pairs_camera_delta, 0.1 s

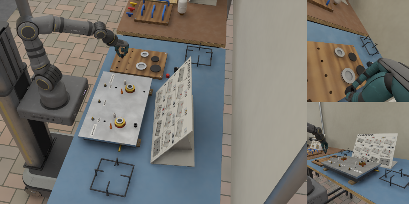R -160 -246 1680, -3 65 76, 94 -24 24, 5, tips 13 26 104, 13 49 105, 6 37 53. Base. Camera 1229, 3 -65 -76

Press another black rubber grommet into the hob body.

position x=+29 y=+33 z=-32 rotation rx=-0.2 ry=+3.9 rz=+4.6 grip=-5 thumb thumb_x=+1 thumb_y=+12 thumb_z=-3 index index_x=+2 index_y=-12 index_z=-4 middle middle_x=+0 middle_y=+0 middle_z=+0
